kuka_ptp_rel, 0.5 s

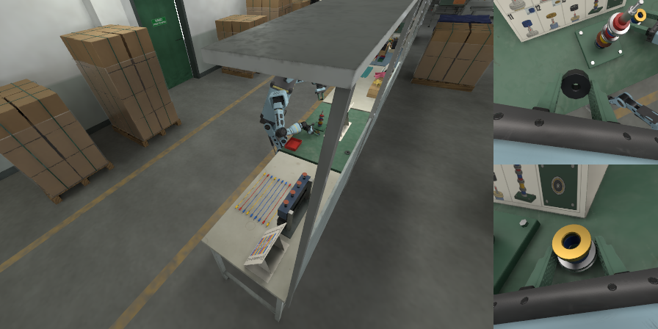R joints 33 47 -51 118 -6 -50 -120, 486 -203 840, 82 18 -55, 22 -98 0, 56. L joints 101 53 -73 122 84 -74 18, 461 156 1084, 30 -38 -87, -77 -64 0, 38. Torso joints 476. Base. Camera 442 -2267 2272, -28 67 -69, 94 32 -7

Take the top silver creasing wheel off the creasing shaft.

R: PTP_REL {A1 -0.15, A2 -0.31, A3 -0.13, A4 -0.91, A5 -0.47, A6 0.72, A7 0.21}
R: GRIP(46.5)
L: PTP_REL {A1 -0.01, A2 -0.09, A3 -0.02, A4 -0.18, A5 0.01, A6 0.00, A7 -0.09}
L: GRIP(32.5)
